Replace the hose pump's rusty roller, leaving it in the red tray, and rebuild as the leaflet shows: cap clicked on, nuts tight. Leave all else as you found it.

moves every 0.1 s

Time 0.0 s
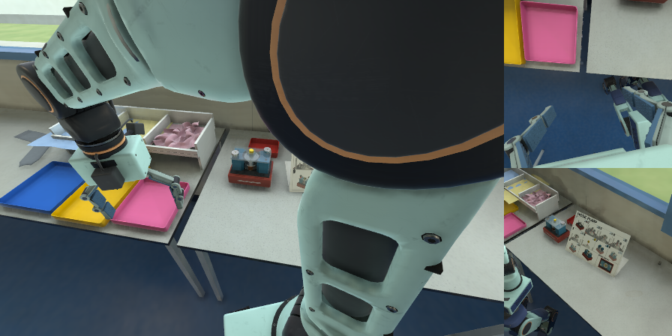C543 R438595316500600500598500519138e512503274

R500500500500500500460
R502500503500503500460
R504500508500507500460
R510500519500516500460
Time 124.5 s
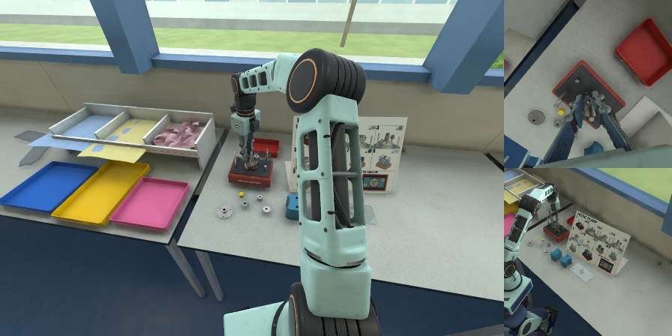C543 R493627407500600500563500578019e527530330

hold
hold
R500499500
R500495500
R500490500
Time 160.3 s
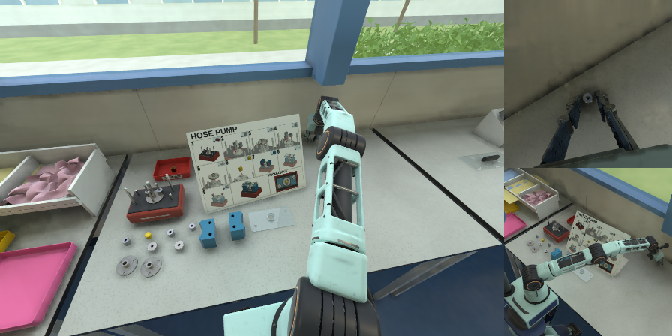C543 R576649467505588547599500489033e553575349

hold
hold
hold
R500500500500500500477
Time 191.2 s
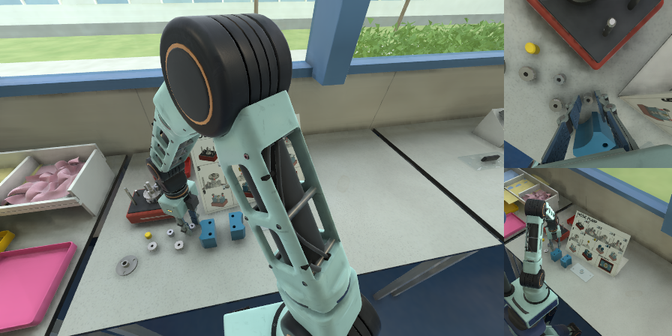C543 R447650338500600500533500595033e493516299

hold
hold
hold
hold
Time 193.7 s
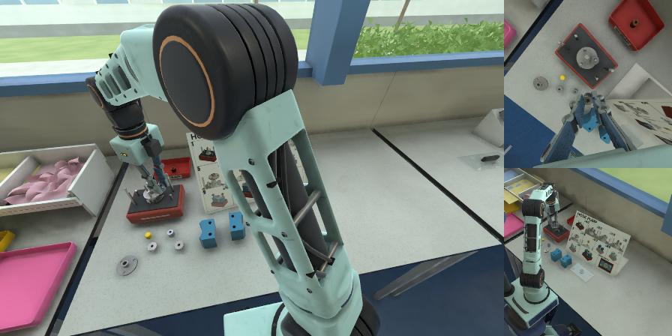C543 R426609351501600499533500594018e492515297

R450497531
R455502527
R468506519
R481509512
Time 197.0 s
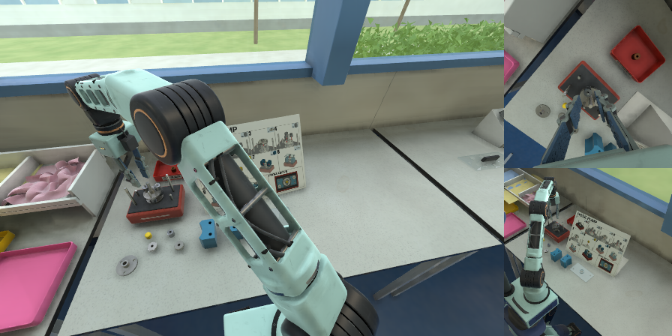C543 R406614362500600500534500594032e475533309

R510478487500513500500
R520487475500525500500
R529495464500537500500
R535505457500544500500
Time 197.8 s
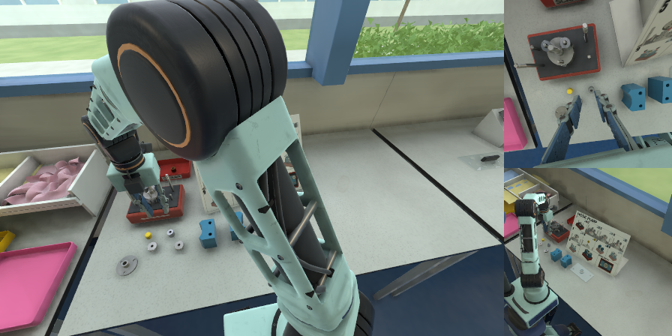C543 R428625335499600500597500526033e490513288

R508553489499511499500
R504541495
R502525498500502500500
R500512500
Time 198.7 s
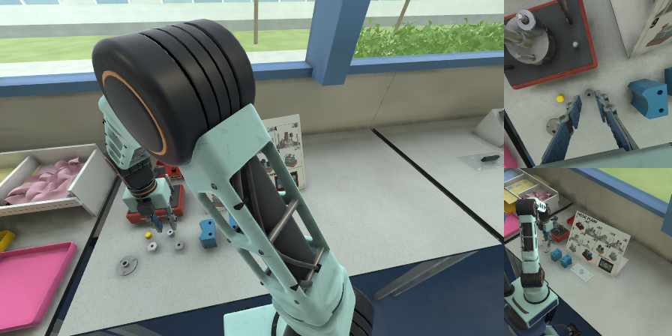C543 R429641333500600500598500518033e485517291

R502510499
R502516500
R500519501
R500517500
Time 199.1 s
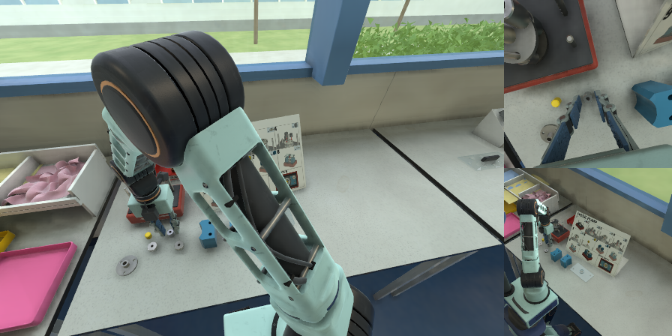C543 R430648333500600500598500519032e482519293

R500510500
R501504500
R500503500
hold
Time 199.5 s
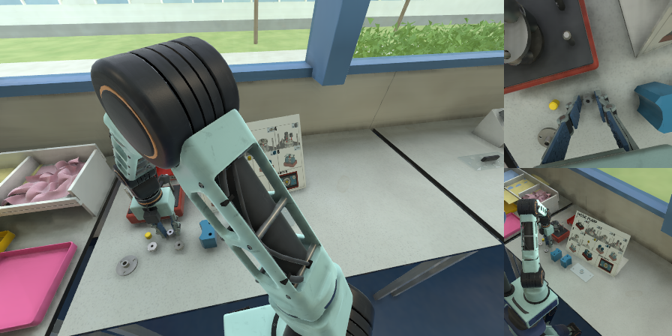C543 R430650333500600500598500519032e481520294

hold
R500499500500500500477
hold
R500500500
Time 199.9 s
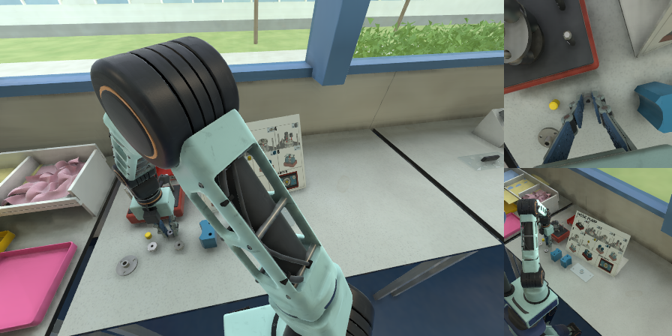C543 R430650333500600500598500519020e481520294

hold
hold
hold
R500499500
R500494500
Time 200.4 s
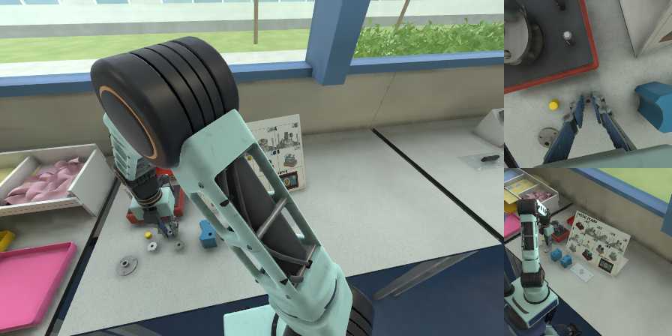C543 R430650333500600500598500519020e481520294

R500488500
R500484500
R500484500
R500490500
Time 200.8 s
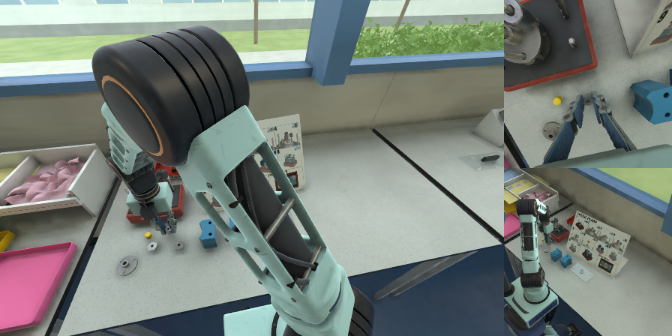C543 R430644333500600500598500519020e484517292

hold
R500499500
hold
R500498500
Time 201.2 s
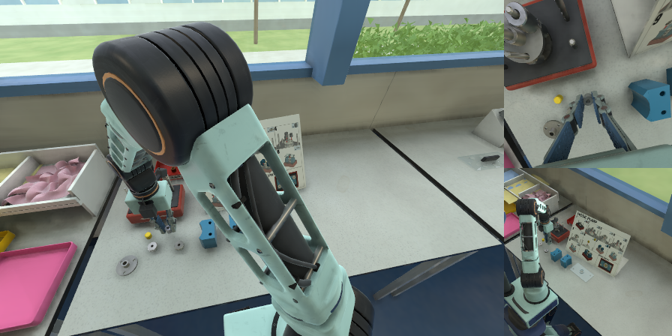C543 R430643333500600500598500519020e484517292

R500493500
R499484501
R499468502
R497455504
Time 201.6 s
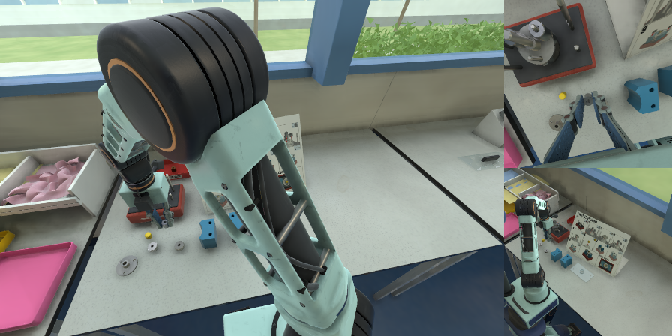C543 R430633334500600500598500519020e487515290

R494448508
R489448513
R482453523e494504503
R475465531
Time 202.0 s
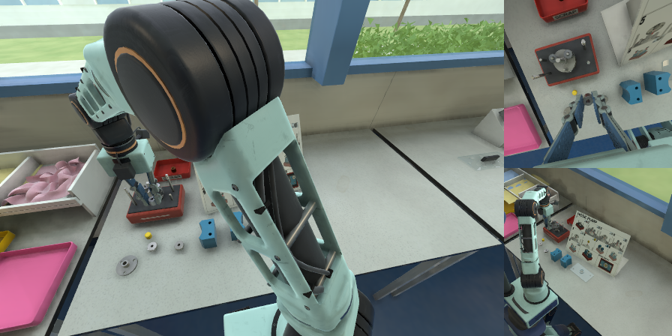C543 R423612342500600500598500519020e490513289

R469481537
R470496537
R477505528
R486508516
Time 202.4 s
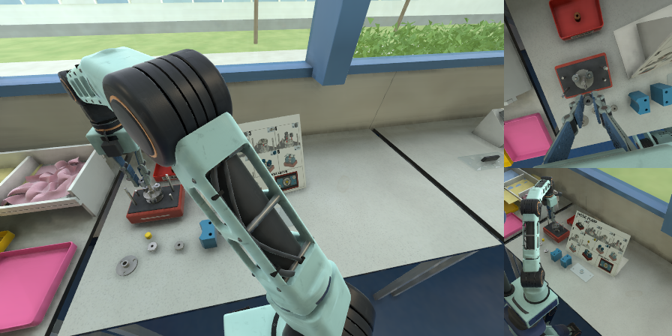C543 R413610354501600499598499519020e479523298

R494506507
hold
hold
hold
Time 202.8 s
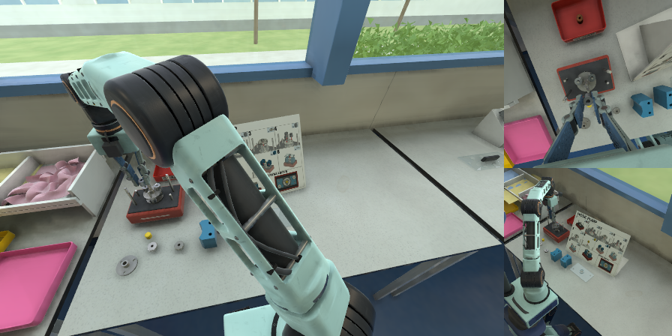C543 R412611356500600500598500519020e478525300

R501506500
R501513501
R500520501
R500521500
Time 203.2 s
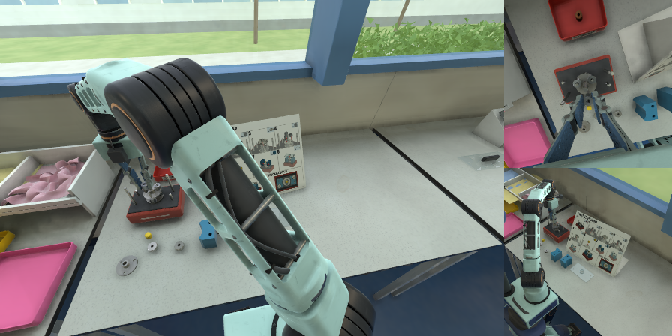C543 R412617356500600500598500518020e477526300

R500517500
R500511500
R500512500
R500515501
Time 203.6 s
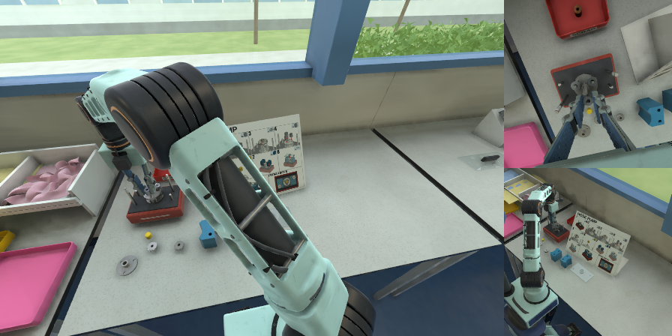C543 R412623356500600500598500519020e476527301

R500515501
R500511501
R500507501
R500504501
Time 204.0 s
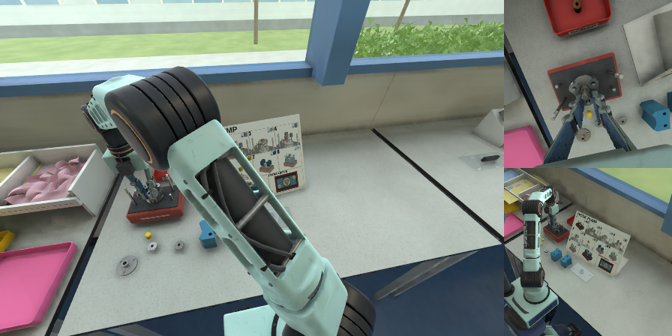C543 R412627356500600500598500519020e475528302

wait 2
R500501501
R500500501500500500515
R500500501500500500513
hold
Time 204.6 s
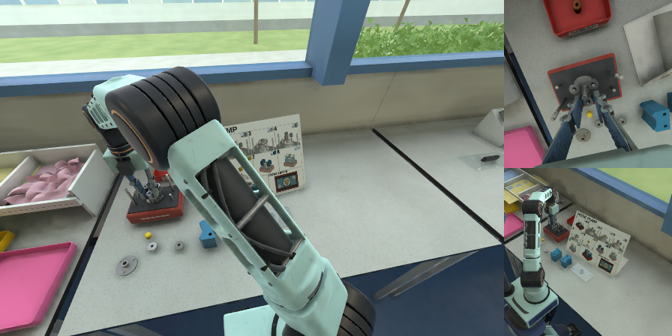C543 R412627356500600500598500518031e475528302

hold
R500498499
R500492499
R500484499
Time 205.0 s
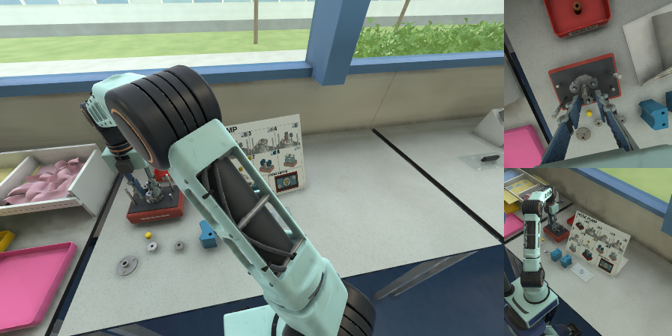C543 R412625356500600500598500519033e475528301

R500474500
R500468499500500500496
R499470494
R497476485
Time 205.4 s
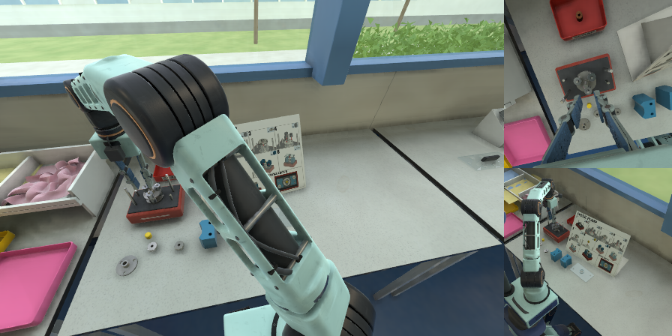C543 R411612354500600500598500519029e478525299

R494487468
R492494453
R491500443
R491506443
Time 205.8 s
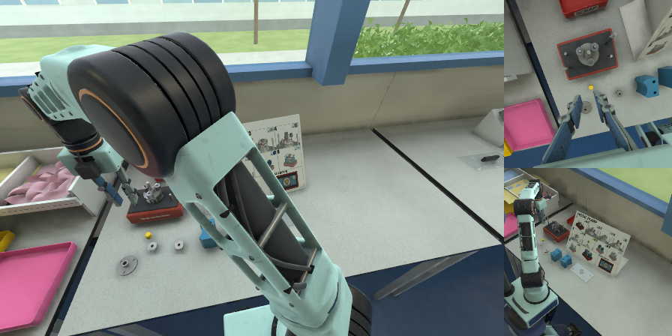C543 R408610333500600500598500519029e481519290

R491515446
R491523448
R492533454
R493543462
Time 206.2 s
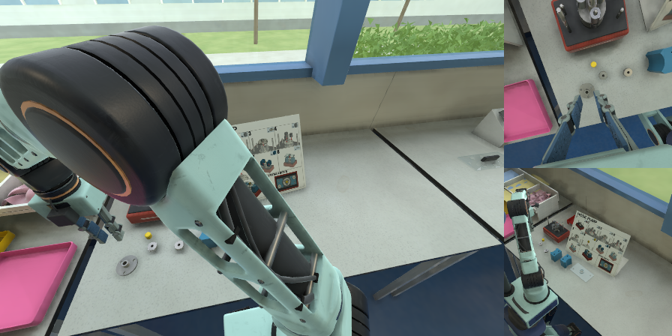C543 R405622312500600500598500519029e480516282

R496548476
R497548484
R499536493
R500523497
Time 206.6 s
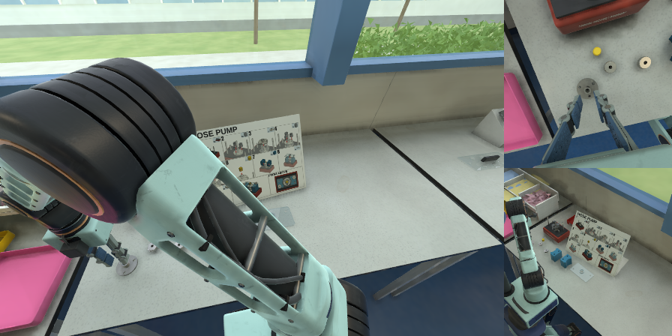C543 R404640306501600500598499518029e473521281

R500511499
R500503500
hold
hold
R500507501
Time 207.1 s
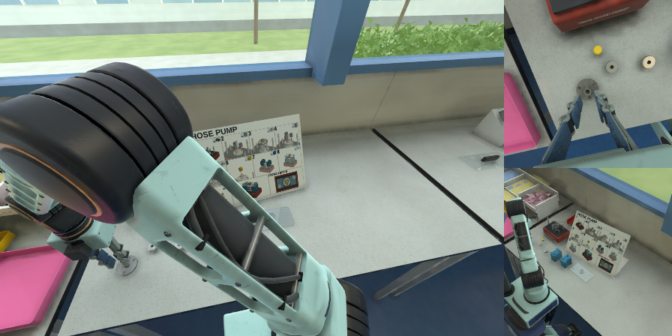C543 R404641306500600500598500519029e472522282

R500514501
R501517501
R501514500
R500509500
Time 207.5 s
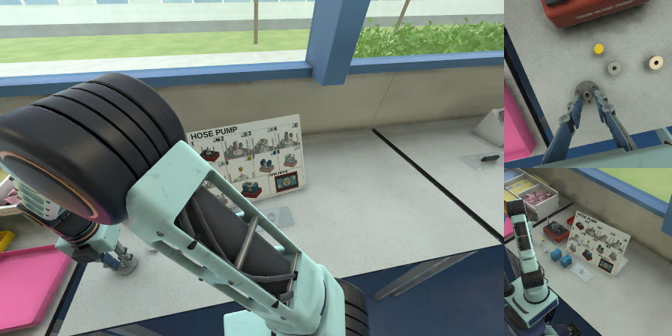C543 R404648306500600500598500519029e470524283

R499504500
hold
R500501500
R500501500500500500479
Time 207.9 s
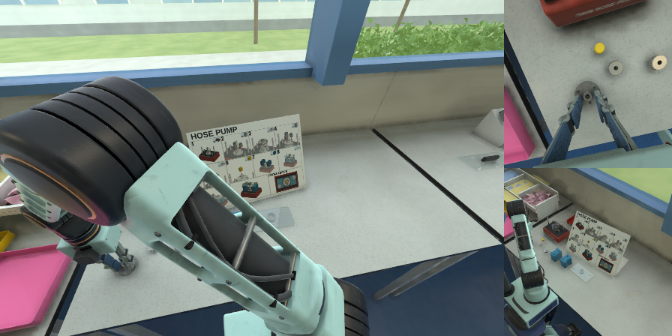C543 R404649306500600500598500519029e469525283

hold
hold
hold
hold
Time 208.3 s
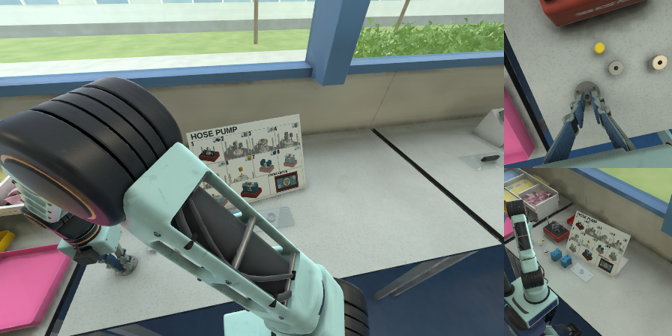C543 R404649306500600500598500519017e469525283

hold
R500498500
R500493500
R500487500
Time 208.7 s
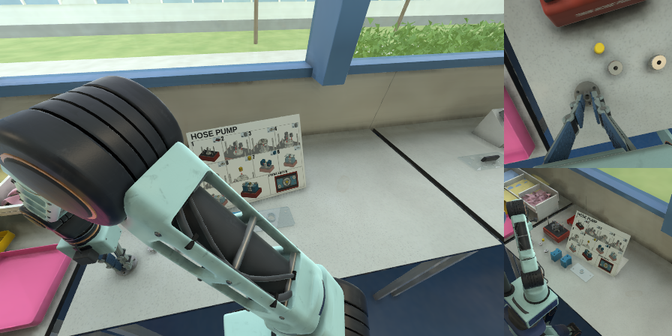C543 R404648306500600500598500519017e470524283

R500483500
R501483500
R500490500
hold
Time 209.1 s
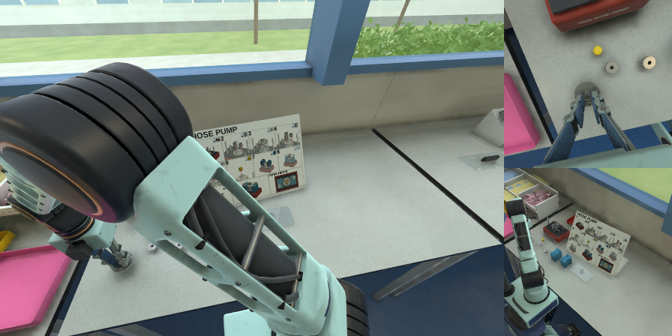C543 R404642306500600500598500519017e472522282

R500500500
hold
R500498500
R500491501
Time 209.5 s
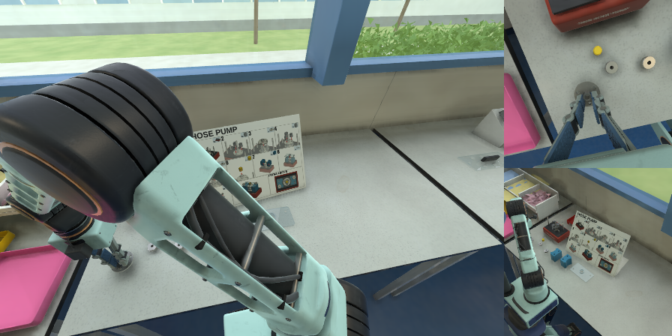C543 R404642306500600500598500519017e472522282

R501481502
R502465506
R502452513
R503447525e515490500
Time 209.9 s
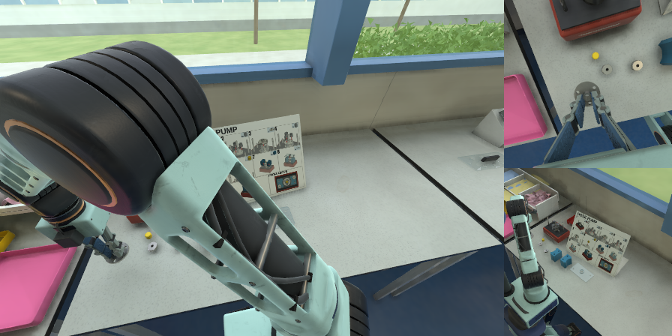C543 R404628309500600500598500519017e478518281

R505451536
R506462545
R508471554
R509482559
